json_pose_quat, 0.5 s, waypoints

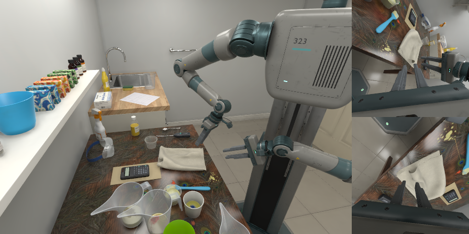R 65 -412 884, 17 -37 -92, 98 -5 20, 33. L 109 -233 912, 0 -85 -53, -17 -52 83, 24. Camera 862 -38 1508, -73 -50 -46, -56 83 0
{"right": {"position": [0.065, -0.412, 0.884], "rotation": [0.195, 0.722, 0.661, -0.063], "gripper": 0.033}, "left": {"position": [0.109, -0.233, 0.912], "rotation": [0.482, 0.872, -0.075, 0.040], "gripper": 0.024}}

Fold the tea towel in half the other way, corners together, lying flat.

{"right": {"position": [0.055, -0.391, 0.878], "rotation": [0.341, 0.561, 0.747, -0.111], "gripper": 0.029}, "left": {"position": [0.109, -0.234, 0.912]}}
